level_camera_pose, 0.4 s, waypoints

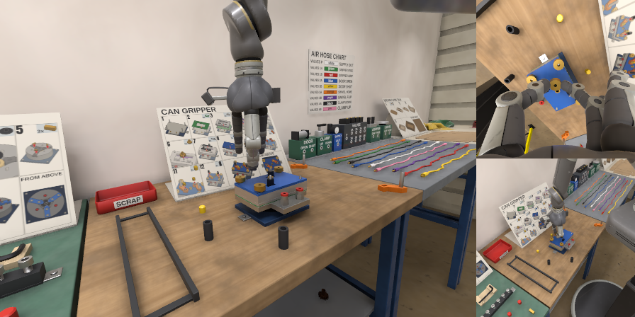R 26 107 484, -1 100 3, 1 -3 100, 18, tips 0 -22 175, 30 107 171, 0 19 178, -30 102 174. Base. Camera 241, -1 22 98, 100 6 0
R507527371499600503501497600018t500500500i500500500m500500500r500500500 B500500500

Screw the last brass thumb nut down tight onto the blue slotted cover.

R531529373500600503471497596003t500507498i500502499m500489496r500506495
